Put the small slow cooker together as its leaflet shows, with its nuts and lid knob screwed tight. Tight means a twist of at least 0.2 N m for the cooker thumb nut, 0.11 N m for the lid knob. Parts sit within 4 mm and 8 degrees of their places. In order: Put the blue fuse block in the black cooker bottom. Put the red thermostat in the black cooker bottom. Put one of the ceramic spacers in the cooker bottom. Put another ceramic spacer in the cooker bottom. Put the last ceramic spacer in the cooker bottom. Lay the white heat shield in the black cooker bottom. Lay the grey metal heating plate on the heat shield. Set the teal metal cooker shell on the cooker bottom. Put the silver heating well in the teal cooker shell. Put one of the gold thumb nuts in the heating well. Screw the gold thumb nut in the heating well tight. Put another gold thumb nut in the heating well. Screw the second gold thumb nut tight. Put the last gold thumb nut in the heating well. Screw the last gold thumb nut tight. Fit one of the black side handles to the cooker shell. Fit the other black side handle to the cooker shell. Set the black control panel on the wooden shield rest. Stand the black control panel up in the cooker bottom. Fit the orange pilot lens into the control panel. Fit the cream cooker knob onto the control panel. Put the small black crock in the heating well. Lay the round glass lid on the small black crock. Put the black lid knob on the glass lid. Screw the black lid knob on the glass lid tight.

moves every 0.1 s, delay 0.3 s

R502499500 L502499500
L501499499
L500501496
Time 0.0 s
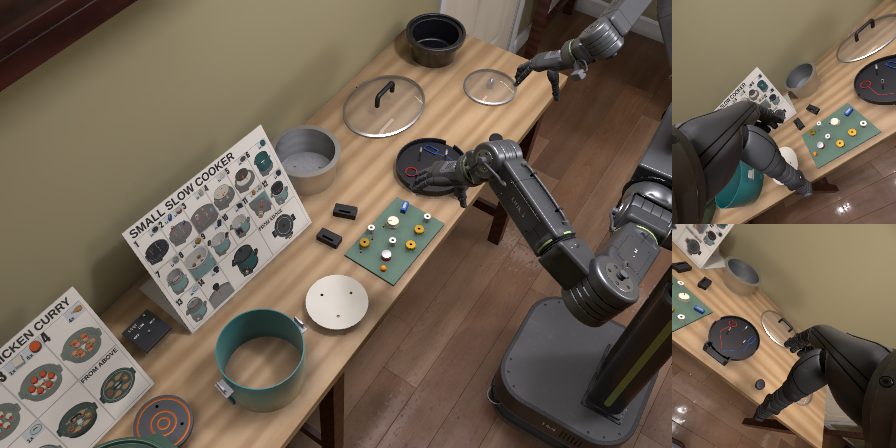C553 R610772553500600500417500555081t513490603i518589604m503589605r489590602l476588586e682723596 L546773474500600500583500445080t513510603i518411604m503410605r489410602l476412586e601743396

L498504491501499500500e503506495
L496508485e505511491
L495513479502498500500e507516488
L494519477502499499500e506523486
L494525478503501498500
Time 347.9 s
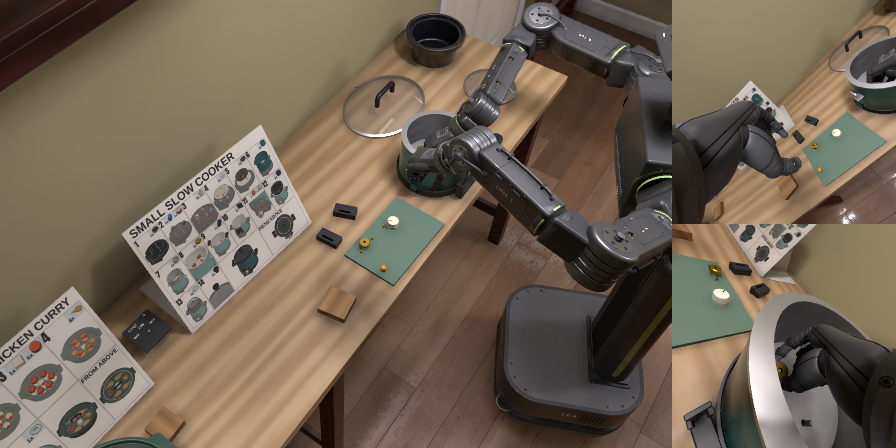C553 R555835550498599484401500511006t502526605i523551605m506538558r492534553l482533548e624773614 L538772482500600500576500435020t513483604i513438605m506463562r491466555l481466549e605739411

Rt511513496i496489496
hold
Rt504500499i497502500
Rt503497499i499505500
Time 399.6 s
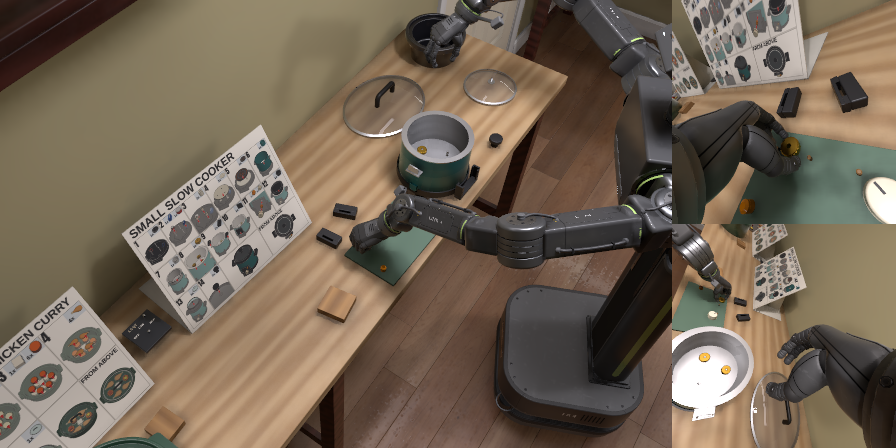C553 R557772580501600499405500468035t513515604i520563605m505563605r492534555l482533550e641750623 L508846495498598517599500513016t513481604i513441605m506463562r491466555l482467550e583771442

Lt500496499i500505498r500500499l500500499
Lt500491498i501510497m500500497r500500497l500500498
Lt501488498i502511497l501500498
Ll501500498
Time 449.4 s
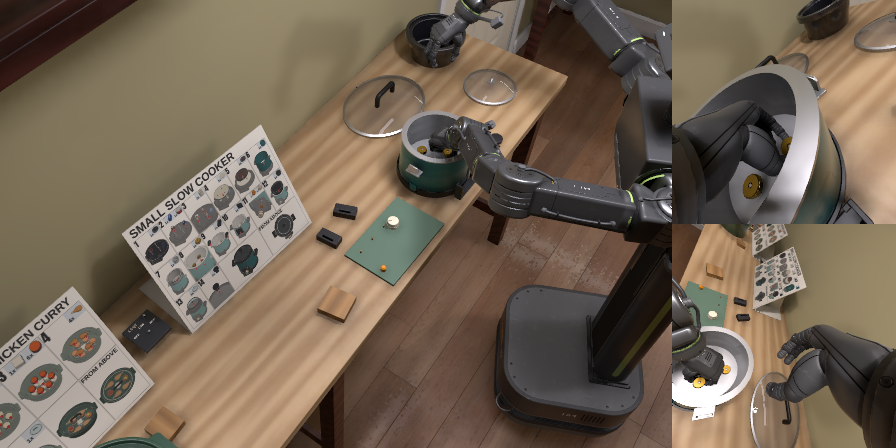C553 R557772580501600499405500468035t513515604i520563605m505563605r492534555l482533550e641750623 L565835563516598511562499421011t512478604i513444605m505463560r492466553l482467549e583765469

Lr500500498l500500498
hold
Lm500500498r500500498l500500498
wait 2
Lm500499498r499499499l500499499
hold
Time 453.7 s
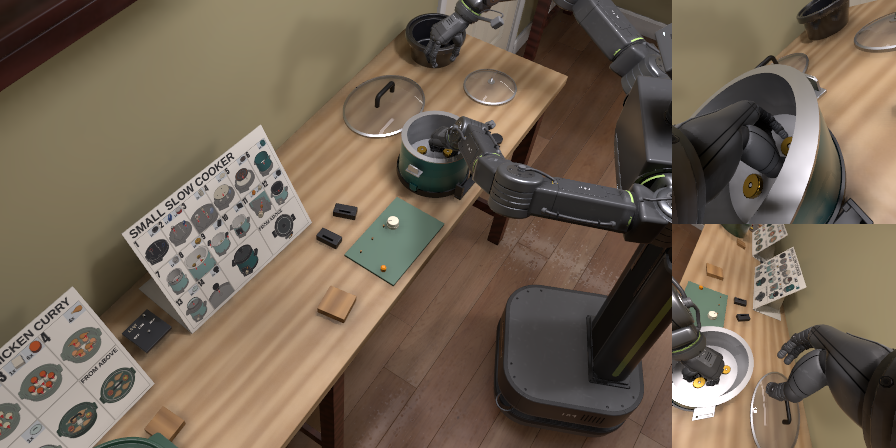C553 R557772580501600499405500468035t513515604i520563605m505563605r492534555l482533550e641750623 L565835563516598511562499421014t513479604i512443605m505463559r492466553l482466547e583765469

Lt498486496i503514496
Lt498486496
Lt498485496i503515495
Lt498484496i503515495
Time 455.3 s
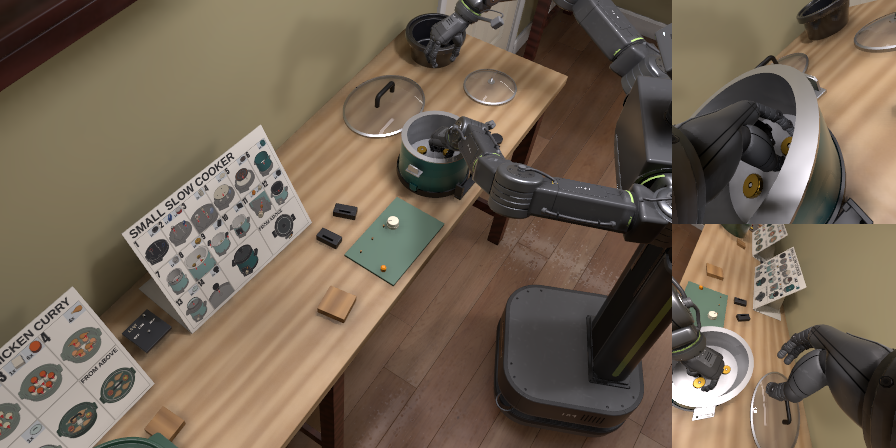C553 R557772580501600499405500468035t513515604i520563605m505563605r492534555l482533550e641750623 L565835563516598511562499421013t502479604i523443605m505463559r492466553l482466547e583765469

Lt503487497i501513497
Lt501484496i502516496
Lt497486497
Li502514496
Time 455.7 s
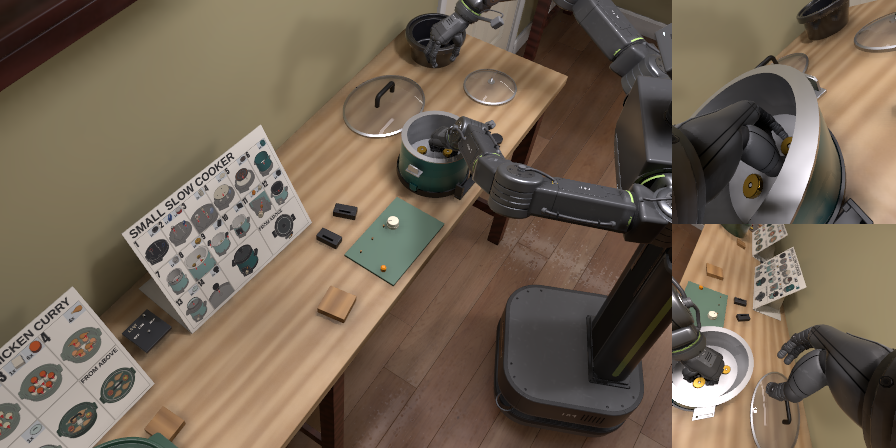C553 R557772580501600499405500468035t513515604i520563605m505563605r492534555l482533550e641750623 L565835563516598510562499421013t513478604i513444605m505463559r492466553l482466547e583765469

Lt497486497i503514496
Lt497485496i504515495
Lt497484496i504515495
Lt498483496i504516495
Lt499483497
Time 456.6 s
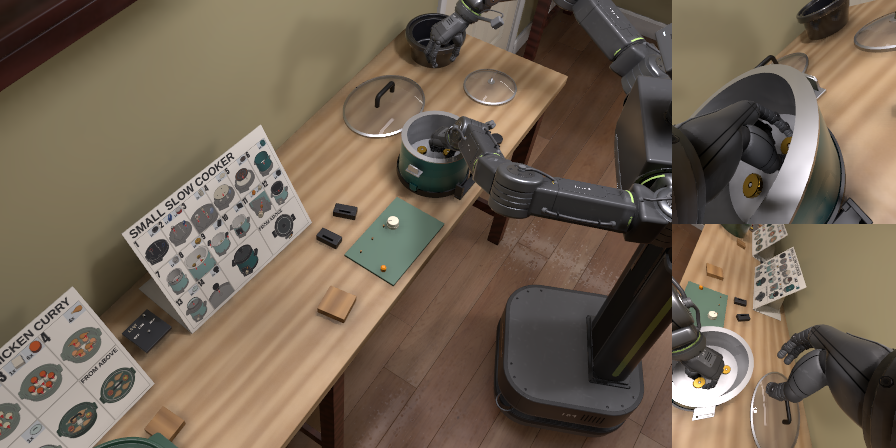C553 R557772580501600499405500468035t513515604i520563605m505563605r492534555l482533550e641750623 L565835563516598510562498421006t503473604i523447605m505463559r492466553l482466547e583765469

Lt496503500i504499499
Lt501506500i499496499
Lt509508500i492493500
Lt515508500i486493500
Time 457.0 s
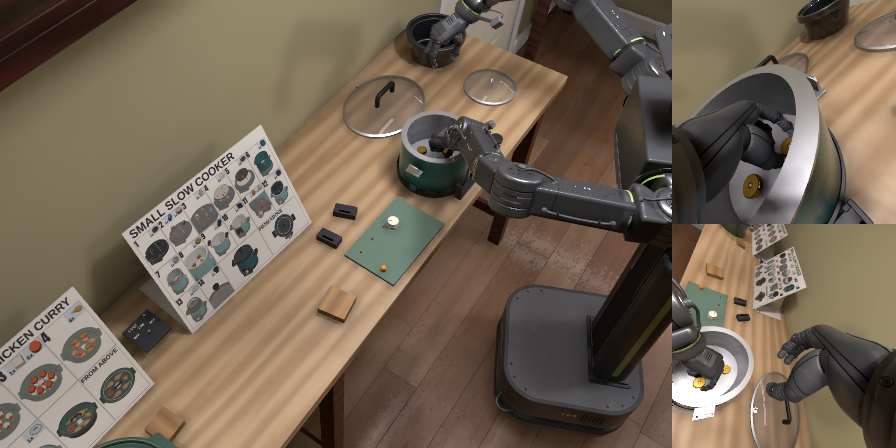C553 R557772580501600499405500468035t513515604i520563605m505563605r492534555l482533550e641750623 L565835563516598510562498421006t497473604i528448605m505463559r492466553l482466547e583765469

L501500499t514505500i487495501
Lt509498500i493502500
Lt503490498i498511498
Lt501484497i501516497
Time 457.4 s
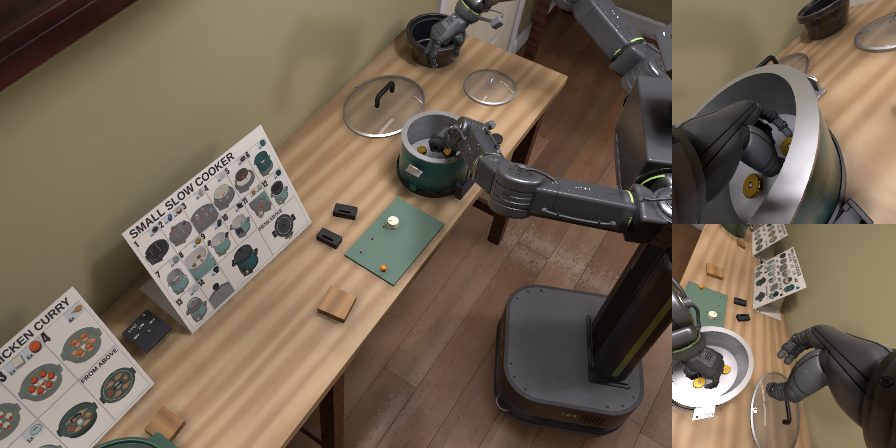C553 R557772580501600499405500468035t513515604i520563605m505563605r492534555l482533550e641750623 L565835563516598511562499421018t510481604i515440605m505463559r492466553l482466547e583765469

Lt498486497i502515497
hold
Lt498486496i503514495
Lt497485496i503514495
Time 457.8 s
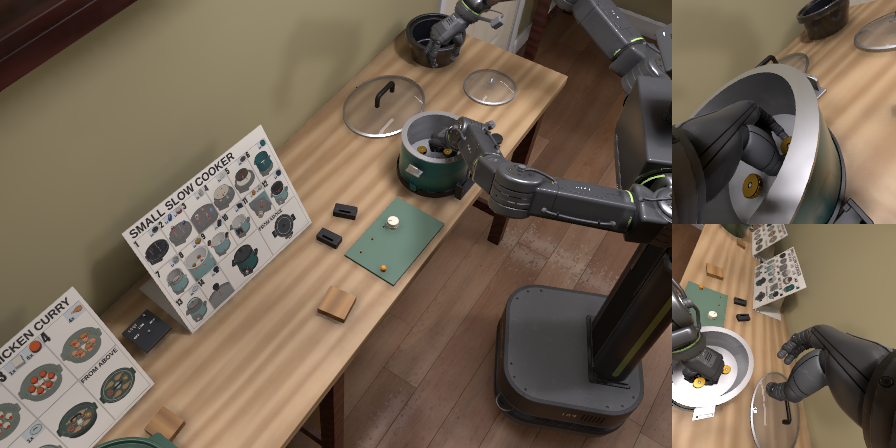C553 R557772580501600499405500468035t513515604i520563605m505563605r492534555l482533550e641750623 L565835563516598511562499421011t512478604i513445605m505463559r492466553l482466547e583765469

Lt497484496i504514495
Lt497483496i504515495
Lt498483497
Lt500483497i501516495
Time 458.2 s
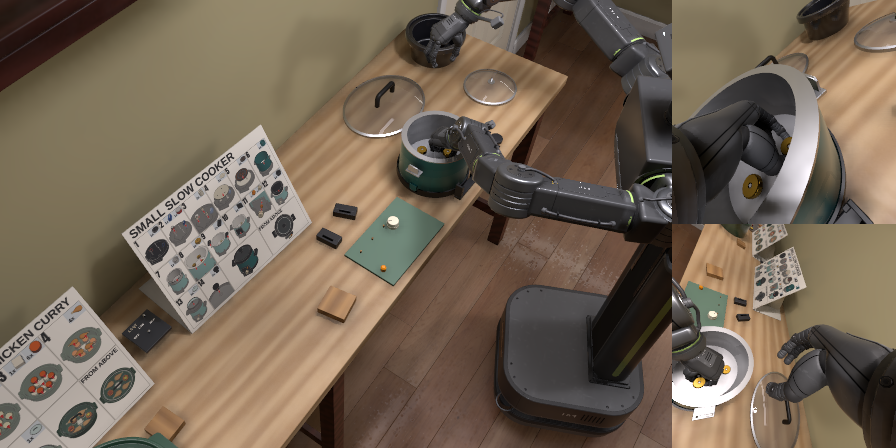C553 R557772580501600499405500468035t513515604i520563605m505563605r492534555l482533550e641750623 L565835563516598511562499421011t509477604i516445605m505463559r492466553l482466547e583765469

Lt502483497i499516495
Lt496498500i503504500
Lt495501500i503501500
Lt495503500i503499499
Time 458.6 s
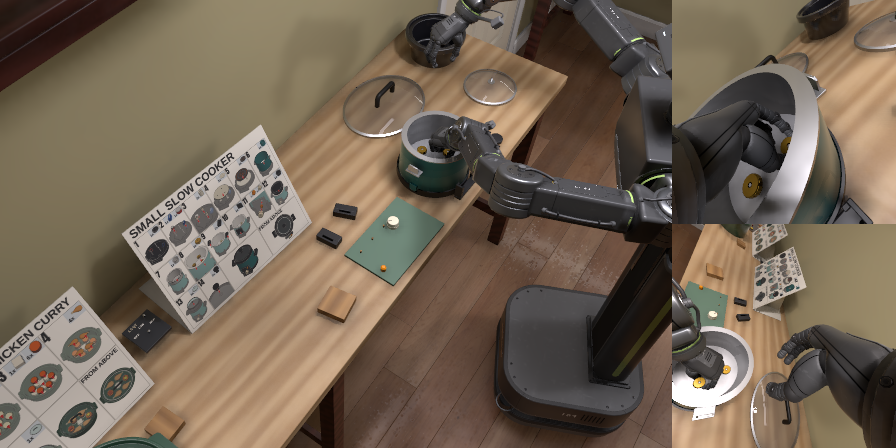C553 R557772580501600499405500468035t513515604i520563605m505563605r492534555l482533550e641750623 L565835563516598510562498421004t502472604i524448605m505463559r492466553l482466547e583765469

Lt498504500i500497499
Lt505507500i494493500
Lt513508500i488492500
Lt516507500i486494500
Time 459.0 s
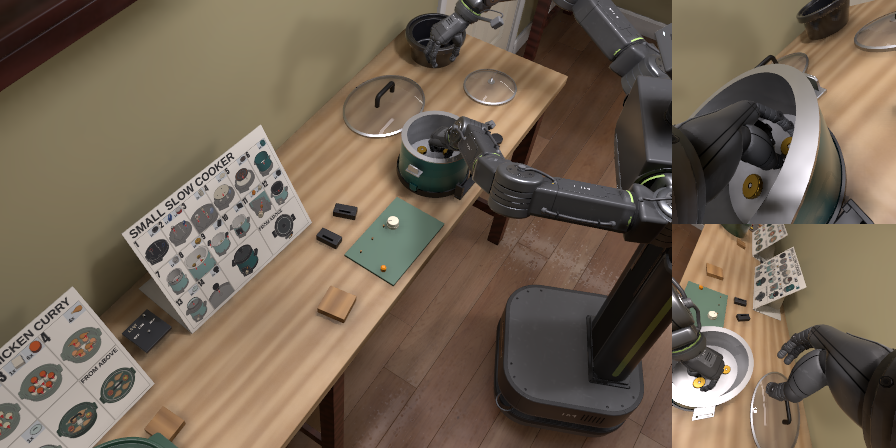C553 R557772580501600499405500468035t513515604i520563605m505563605r492534555l482533550e641750623 L565835563516598510562499421008t497475604i527446604m505463559r492466553l482466547e583765469

Lt511501500i490500500
Lt505493499i496508499
Lt502486497i501514497
Lt501484496i502516496
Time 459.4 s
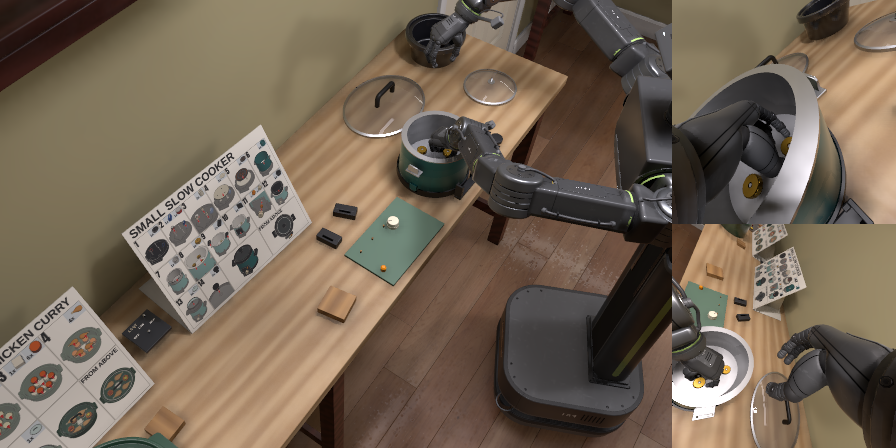C553 R557772580501600499405500468035t513515604i520563605m505563605r492534555l482533550e641750623 L565835563516598511562499421018t512482604i513440605m505463559r492466553l482466547e583765469

Lt498486497
Li502514496
Lt497486496i503514496
Lt497485496i504514496
Lt497484497i505515496
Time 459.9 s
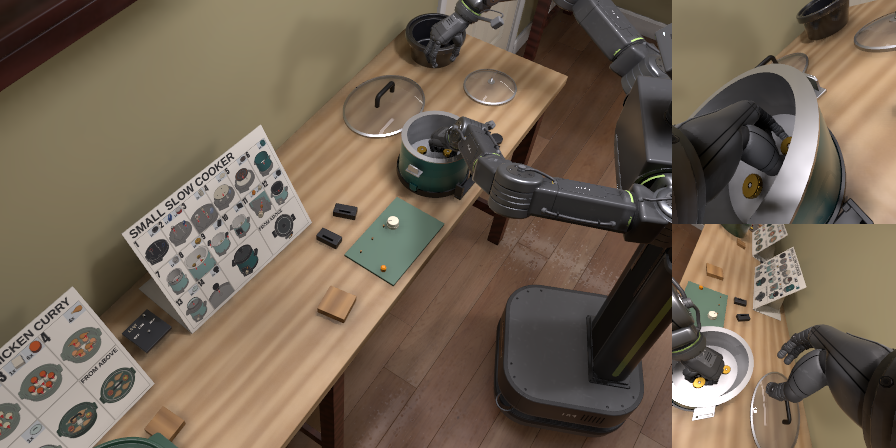C553 R557772580501600499405500468035t513515604i520563605m505563605r492534555l482533550e641750623 L565835563516598511562499421011t512478604i513445605m505463559r492466553l482466547e583765469

Lt497483497i504515496
Lt499483497i503516495
Lt500483497i500517495
hold
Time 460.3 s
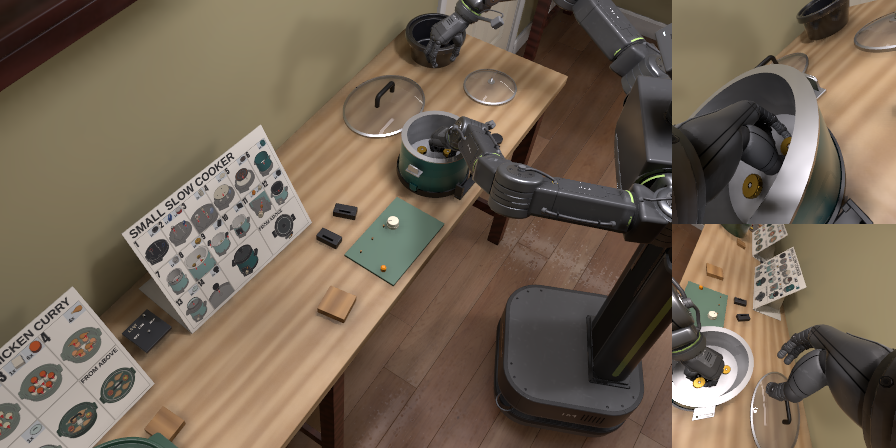C553 R557772580501600499405500468035t513515604i520563605m505563605r492534555l482533550e641750623 L565835563516598510562498421009t506476604i519445605m505463559r492466553l482466547e583765469

Lt495500500i502502500
Lt495503500i504499499
Lt497504500i503498499
Lt502507500i497495499
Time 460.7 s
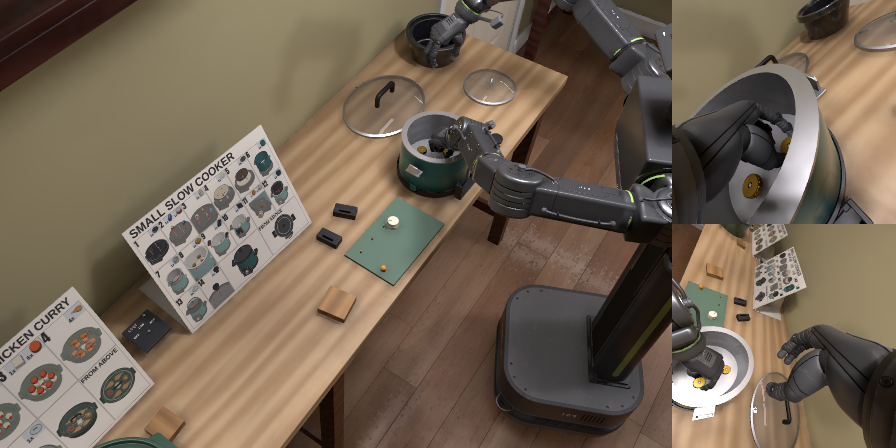C553 R557772580501600499405500468035t513515604i520563605m505563605r492534555l482533550e641750623 L565835563516598510562498421003t500471604i525448605m505463559r492466553l482466547e583765469

Lt510508500i490493500
Lt515507500i485493500
Lt513503500i488497501
Lt508497499i494504500
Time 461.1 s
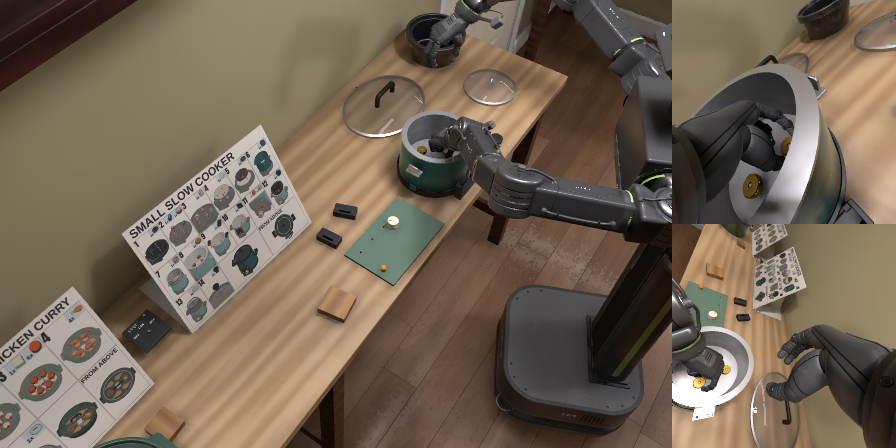C553 R557772580501600499405500468035t513515604i520563605m505563605r492534555l482533550e641750623 L565835563516598511562499421012t500478604i524444605m505463559r492466553l482466547e583765469

Lt503489498i500512498
Lt501484497i502516496
Lt498486497i502514496
Lt498486497i502514496
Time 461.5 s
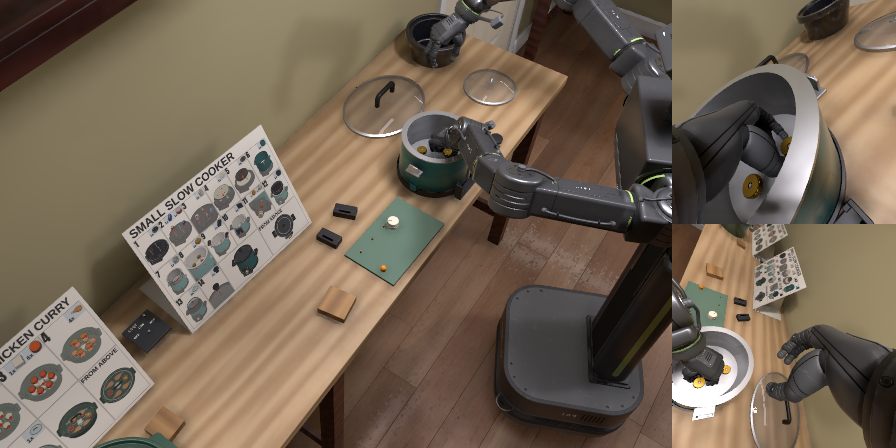C553 R557772580501600499405500468035t513515604i520563605m505563605r492534555l482533550e641750623 L565835563516598510562499421013t513479604i513443605m505463559r492466553l482466547e583765469

Lt498486496i503514496
Lt498485496i504515495
Lt497484496i504515495
Li503516495
Lt498483497i502516495
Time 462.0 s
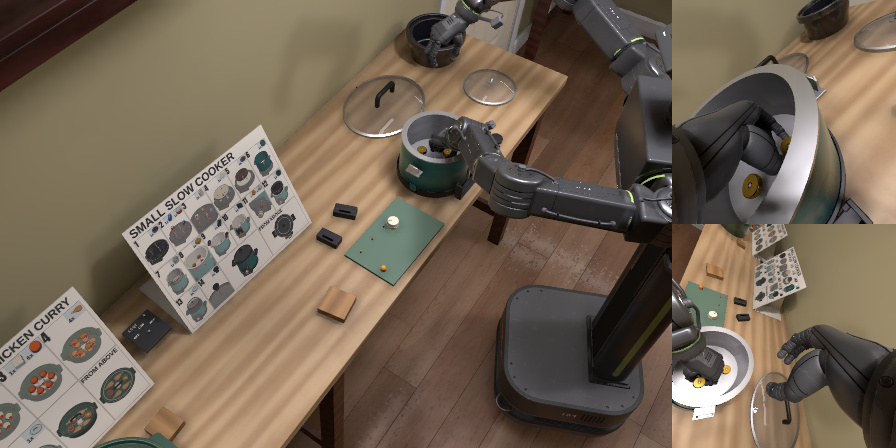C553 R557772580501600499405500468035t513515604i520563605m505563605r492534555l482533550e641750623 L565835563516598510562499421011t510477604i515444605m505463559r492466553l482466547e583765469

Lt499483497i501517495
Lt501483497
Lt496498500i503503500
Lt495502500i504500499
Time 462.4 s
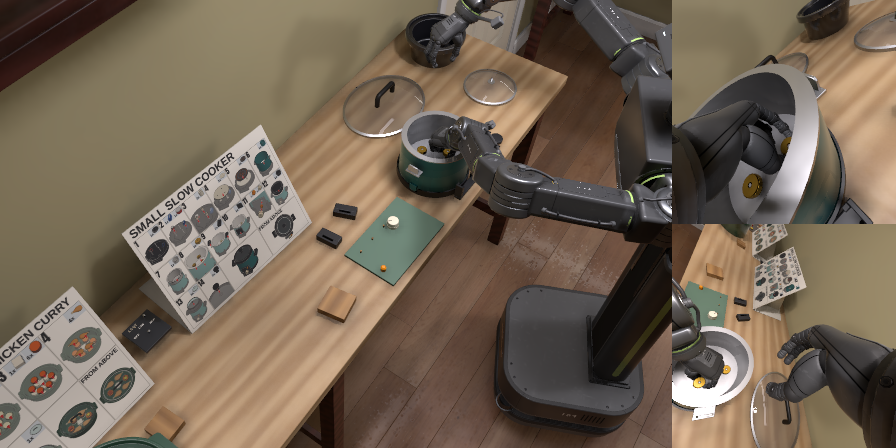C553 R557772580501600499405500468035t513515604i520563605m505563605r492534555l482533550e641750623 L565835563516598510562498421006t503474604i522447605m505463559r492466553l482466547e583765469

Lt495503500
Lt500505500i500497499
Lt507507500i493493500
Lt514508500i487492500
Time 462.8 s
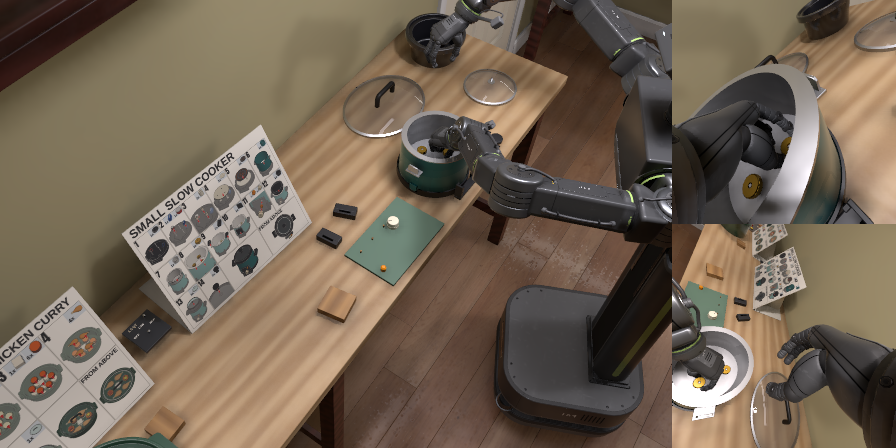C553 R557772580501600499405500468035t513515604i520563605m505563605r492534555l482533550e641750623 L565835563516598510562499421006t497473604i527448605m505463559r492466553l482466547e583765469

Lt515506500i486495500
Lt510500500i491501500
Lt505492499i498509499
Lt501485497i501515497
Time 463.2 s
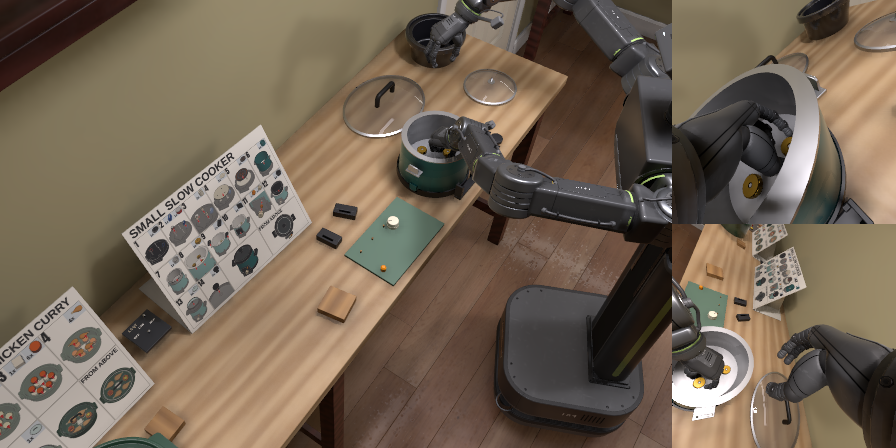C553 R557772580501600499405500468035t513515604i520563605m505563605r492534555l482533550e641750623 L565835563516598511562499421017t509481604i516440605m505463559r492466553l482466547e583765469

Lt497485497i502515497
hold
Li503514496
Lt498485496
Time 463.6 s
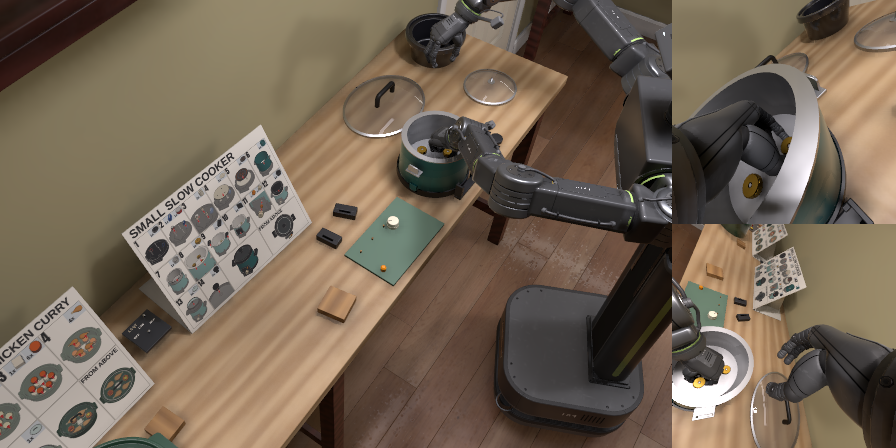C553 R557772580501600499405500468035t513515604i520563605m505563605r492534555l482533550e641750623 L565835563516598511562499421012t512478604i513444605m505463559r492466553l482466547e583765469

Lt497485496i504515495
Lt497484496i504515495
Lt498483496
Lt499482497i501516495
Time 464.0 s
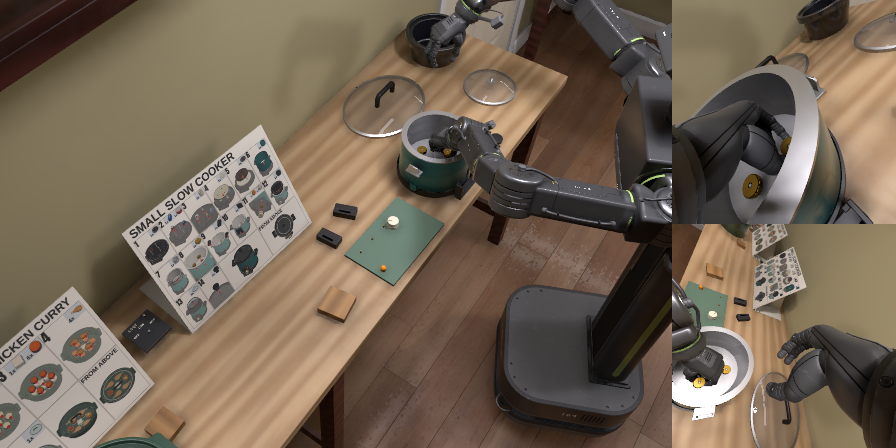C553 R557772580501600499405500468035t513515604i520563605m505563605r492534555l482533550e641750623 L565835563516598511562499421011t510477604i515445605m505463559r492466553l482466547e583765469

Li500516495
Lt495497500i504505500
Lt495500500i504502500
Lt494502500i504500499
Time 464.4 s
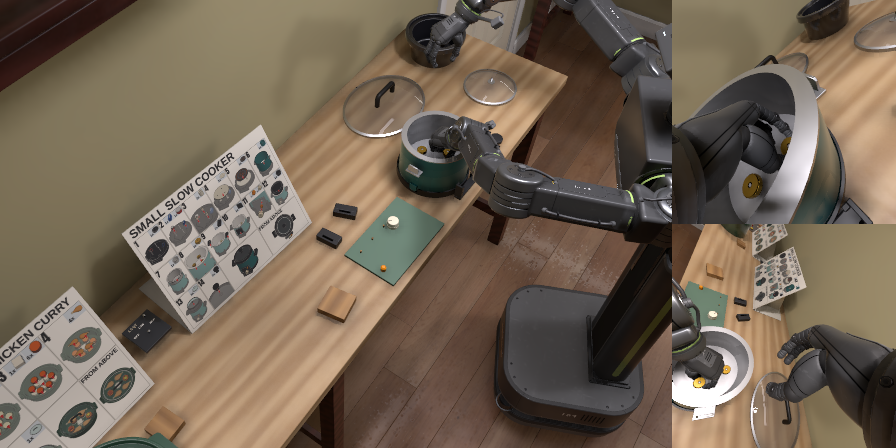C553 R557772580501600499405500468035t513515604i520563605m505563605r492534555l482533550e641750623 L565835563516598510562498421006t503473604i523447605m505463559r492466553l482466547e583765469

Lt498504500i502498499
Lt504507500i496494500
Lt512508500i489492500
Lt515507500i485494500
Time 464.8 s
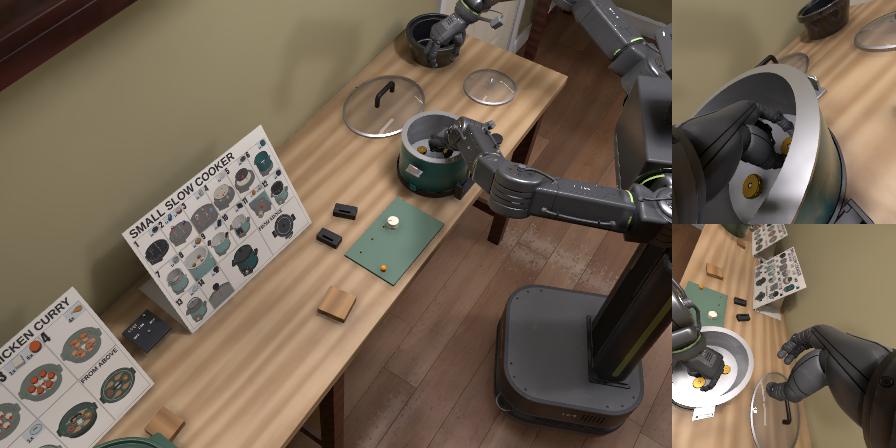C553 R557772580501600499405500468035t513515604i520563605m505563605r492534555l482533550e641750623 L565835563516598510562499421006t496474604i528448605m505463559r492466553l482466547e583765469

Lt512502500i489498500
Lt506495499i495506499
Lt502487498i500513498
Lt501484496i502516496
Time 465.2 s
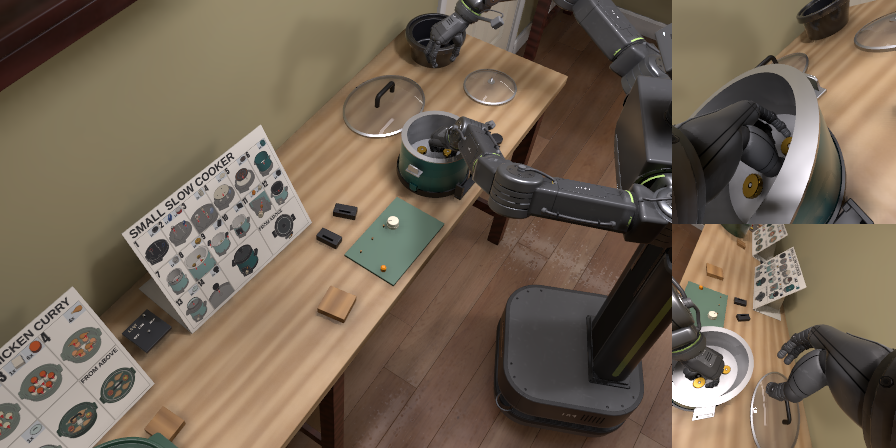C553 R557772580501600499405500468035t513515604i520563605m505563605r492534555l482533550e641750623 L565835563516598511562499421018t511482604i514440605m505463559r492466553l482466547e583765469

Lt498486497
Li503514496
Lt497486496
Lt497485496i503514496
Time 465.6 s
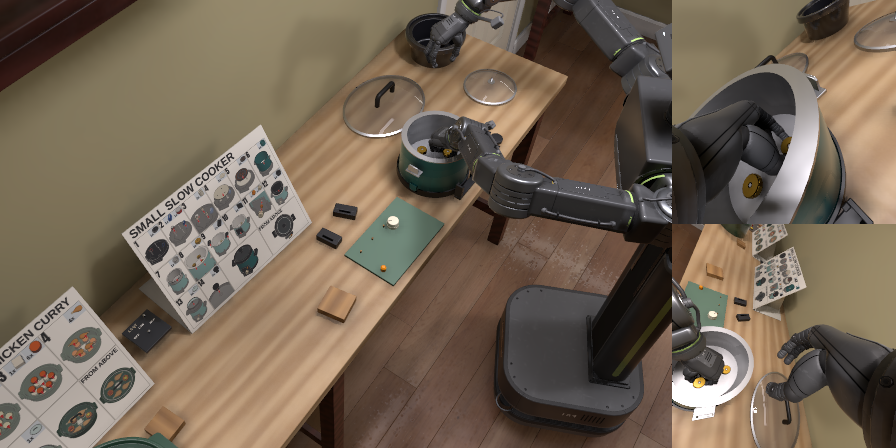C553 R557772580501600499405500468035t513515604i520563605m505563605r492534555l482533550e641750623 L565835563516598511562499421011t512478604i513445605m505463559r492466553l482466547e583765469

Lt497484496i503515495
Lt498483497i504515496
Lt499483497i503516495
Lt500483497i501516495
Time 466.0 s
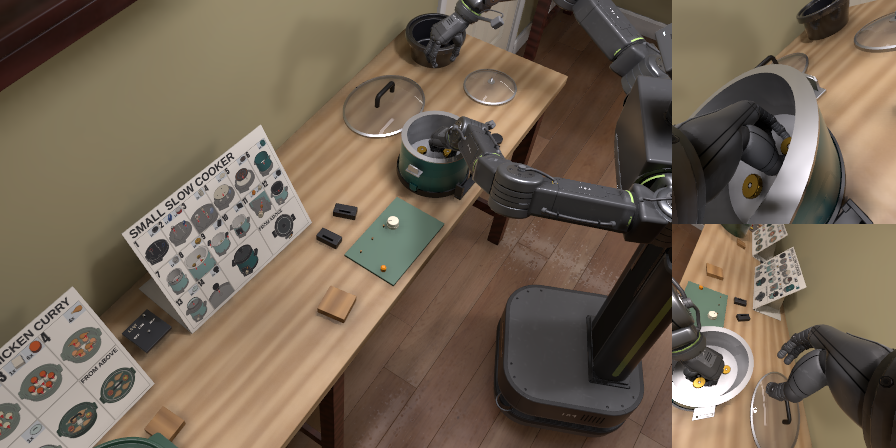C553 R557772580501600499405500468035t513515604i520563605m505563605r492534555l482533550e641750623 L565835563516598510562499421010t507476604i517445605m505463559r492466553l482466547e583765469

Lt502484497i498516495
Lt496499500i503503500
Lt494502500i504500499
Lt495503500i503499499
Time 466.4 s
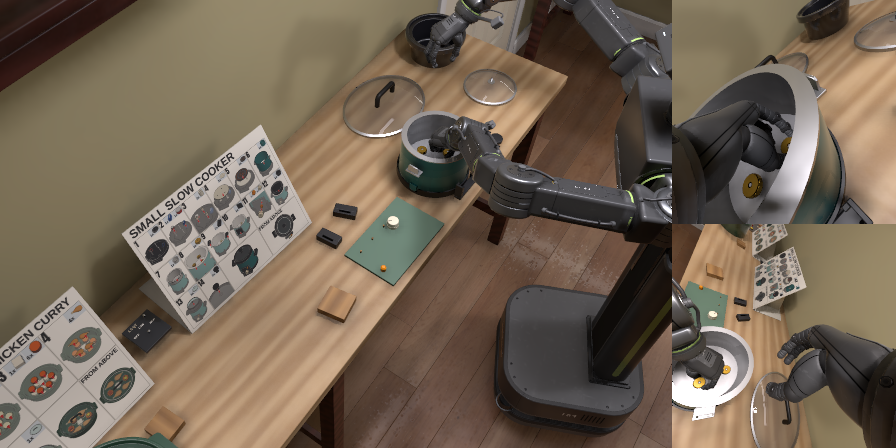C553 R557772580501600499405500468035t513515604i520563605m505563605r492534555l482533550e641750623 L565835563516598510562498421004t501472604i524448605m505463559r492466553l482466547e583765469

Lt501506500i499495499
Lt509508500i492493500
Lt515508500i486493500
Lt514505500i487495501
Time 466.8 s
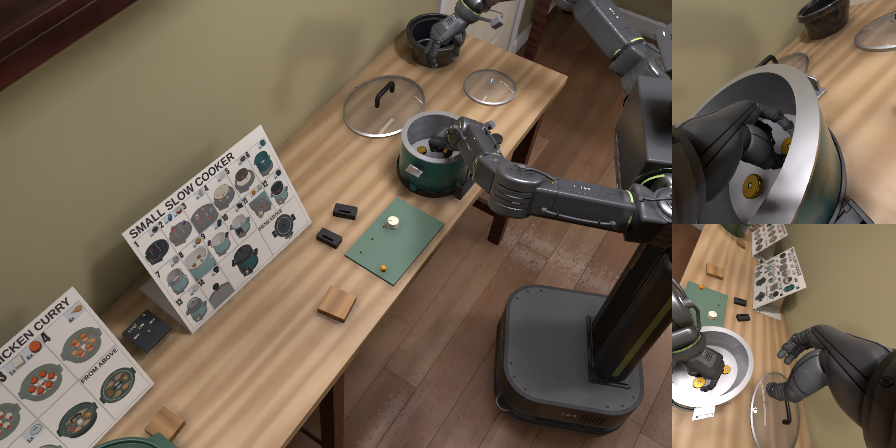C553 R557772580501600499405500468035t513515604i520563605m505563605r492534555l482533550e641750623 L565835563516598510562499421007t496475604i527447604m505463559r492466553l482466547e583765469

Lt509498499i493502500
Lt504490498i498510498
Lt501484497i501516497
Lt498486497i502515497
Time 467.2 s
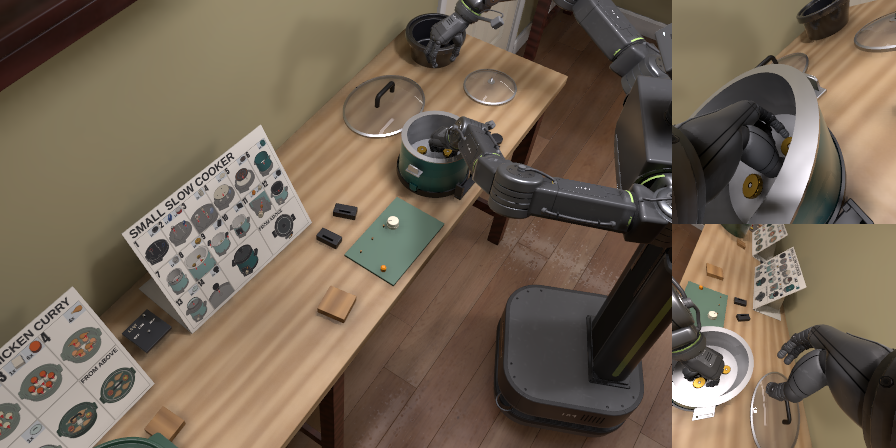C553 R557772580501600499405500468035t513515604i520563605m505563605r492534555l482533550e641750623 L565835563516598511562499421017t512481604i513440605m505463559r492466553l482466547e583765469

hold
Lt498486497i503514496
Lt497485496i503514495
Lt497484496i504514495
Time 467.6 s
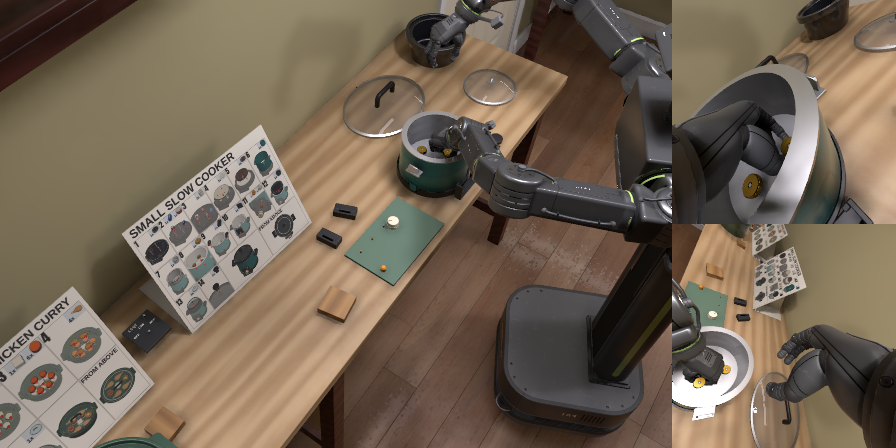C553 R557772580501600499405500468035t513515604i520563605m505563605r492534555l482533550e641750623 L565835563516598511562499421011t512478604i513445605m505463559r492466553l482466547e583765469

Lt498483496i504515495
L501500498t498483497
Lt500483497i501516495
Lt501483497i499516495
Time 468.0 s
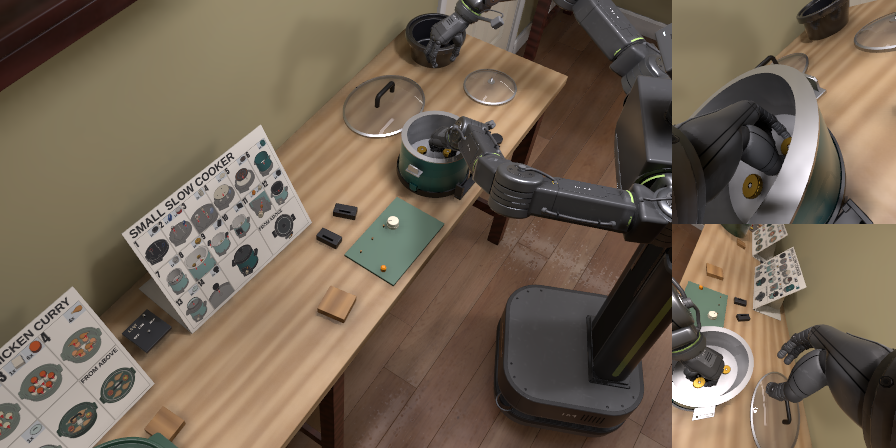C553 R557772580501600499405500468035t513515604i520563605m505563605r492534555l482533550e641750623 L565835563516598510562499421010t507476604i518445605m505463559r492466553l482466547e583765469

Lt495498500i503504499
Lt495501500i503501499
Lt495503500i504499499
Lt499505500i501497500
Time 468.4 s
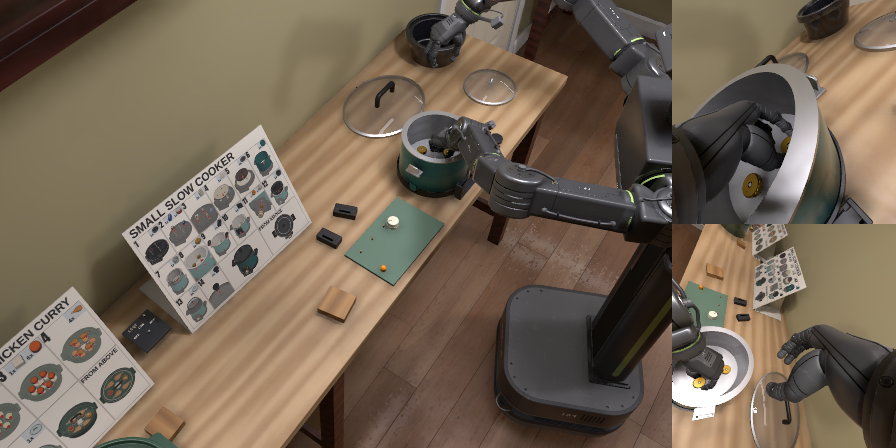C553 R557772580501600499405500468035t513515604i520563605m505563605r492534555l482533550e641750623 L565835562516598510562498421003t500471604i525448605m505463559r492466553l482466547e583765469

Lt505508500i494494500
Lt513508500i488493500
Lt515506500i485495500
Lt511501500i490500500
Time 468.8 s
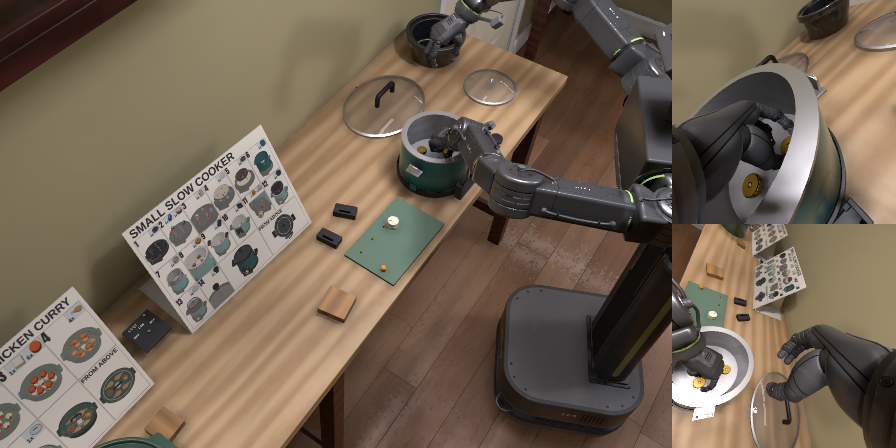C553 R557772580501600499405500468035t513515604i520563605m505563605r492534555l482533550e641750623 L565835562516598511562499421010t498476604i526445605m505463559r492466553l482466547e583765469

Lt506494499i496507499
Lt502486497i501514497
Lt501484497i502516497
Lt497487497
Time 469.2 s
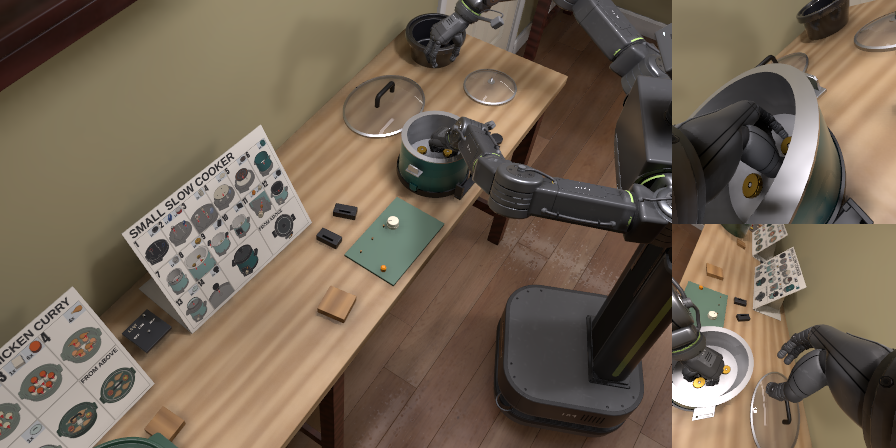C553 R557772580501600499405500468035t513515604i520563605m505563605r492534555l482533550e641750623 L565835563516598511562499421015t513480604i512442605m505463559r492466553l482466547e583765469

Lt498487497i503514496
Lt497486496
Lt497485496i504515495
Lt497484496i504515495
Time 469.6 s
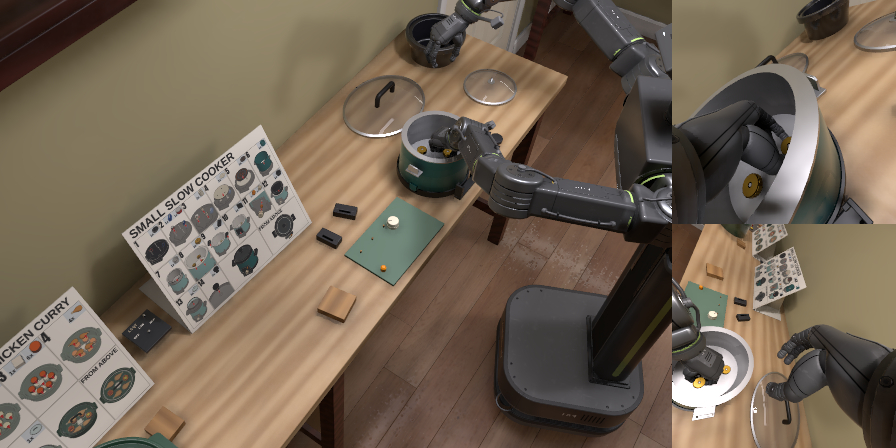C553 R557772580501600499405500468035t513515604i520563605m505563605r492534555l482533550e641750623 L565835563516598511562499421011t511477604i513444605m505463559r492466553l482466547e583765469

Lt498483497
Lt499483497i502516495
Lt501483497i500517495
Lt502484497
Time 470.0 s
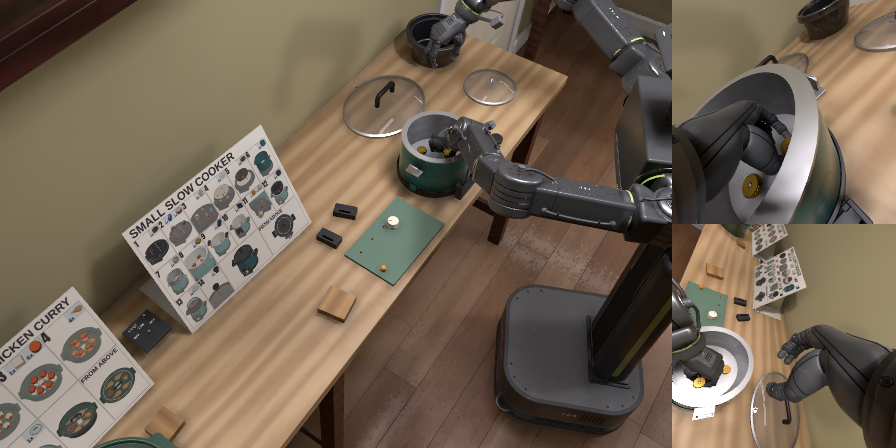C553 R557772580501600499405500468035t513515604i520563605m505563605r492534555l482533550e641750623 L565835563516598510562499421009t506475604i519445605m505463559r492466553l482466547e583765469

Lt495500500i503503499
Lt495503500i504500499
Lt496505500i502498499
Lt502507500i497495500
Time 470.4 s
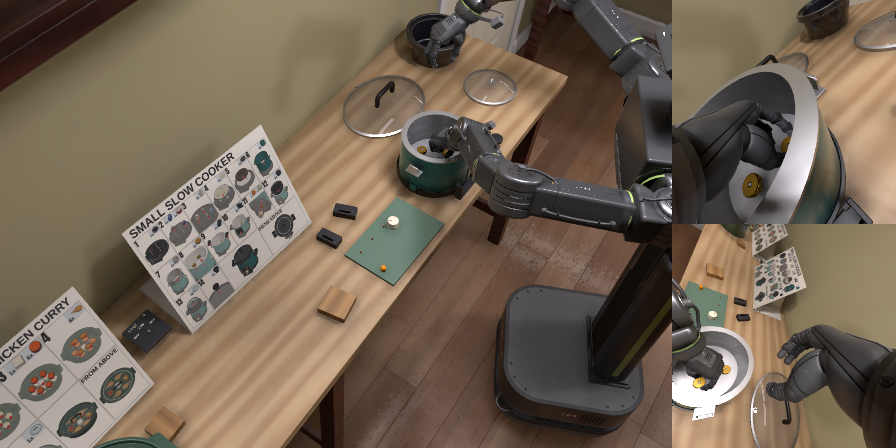C553 R557772580501600499405500468035t513515604i520563605m505563605r492534555l482533550e641750623 L565835563516598510562498421003t500471604i526448605m505463559r492466553l482466547e583765469

Lt510509500i490493500
Lt515508500i485494500
Lt513504500i488497500
Lt508496499i494504499
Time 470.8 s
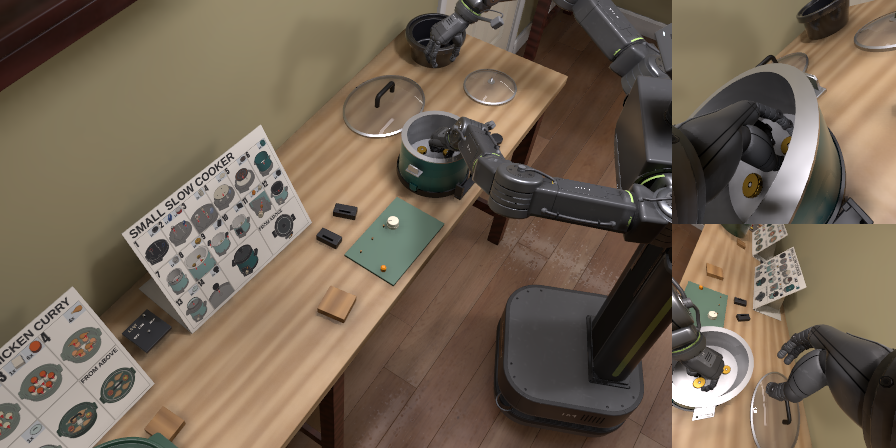C553 R557772580501600499405500468035t513515604i520563605m505563605r492534555l482533550e641750623 L565835562516598511562499421012t500478604i524443605m505463559r492466553l482466547e583765469

Lt504488498i500511498
Lt501484497i502516497
Lt498486497i502515497
hold
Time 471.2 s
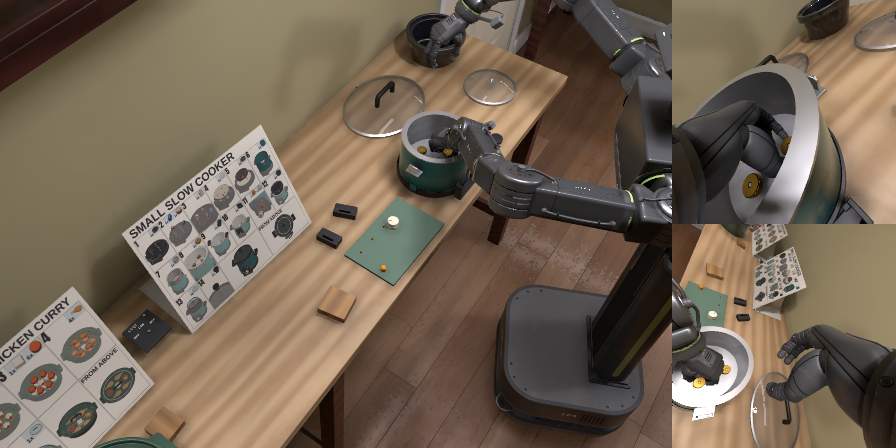C553 R557772580501600499405500468035t513515604i520563605m505563605r492534555l482533550e641750623 L565835562516598510562499421013t513478603i513443604m505463559r492466553l482466547e583765469

Lt498486497i503514496
Lt497486496i504515495
Lt497484496i504515495
L501500499t497484497i503516495
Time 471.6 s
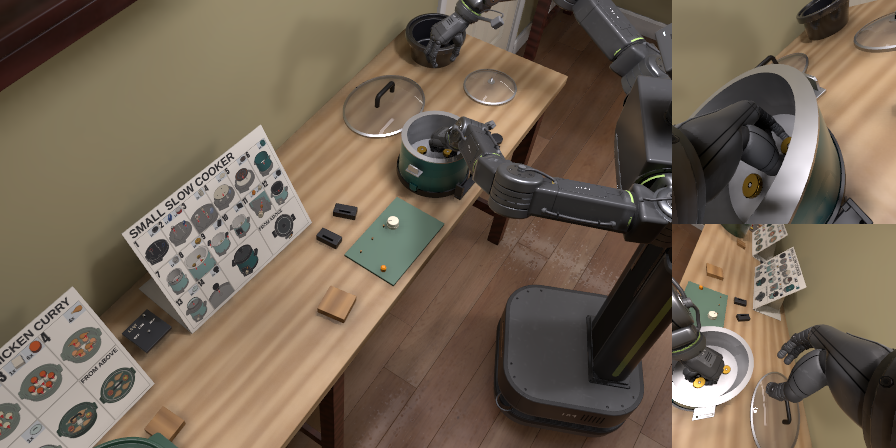C553 R557772580501600499405500468035t513515604i520563605m505563605r492534555l482533550e641750623 L565835563516598511562499421011t511477604i513444605m505463559r492466553l482466547e583765469

Lt498483497i502516495
Lt500483497i501517495
Lt502483497
Lt496498500i503504499
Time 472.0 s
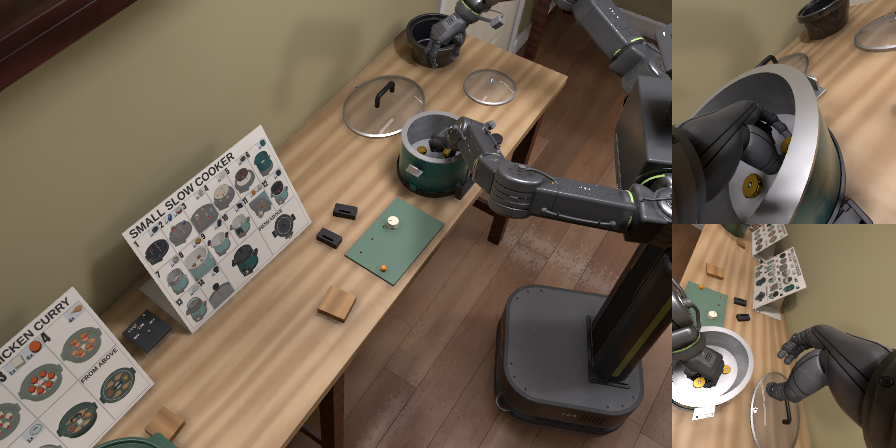C553 R557772580501600499405500468035t513515604i520563605m505563605r492534555l482533550e641750623 L565835563516598510562498421008t505475604i520445605m505463559r492466553l482466547e583765469

Lt495502500i504501499
Lt495503500i504500499
Lt500505500i500497500
Lt507508500i493493500
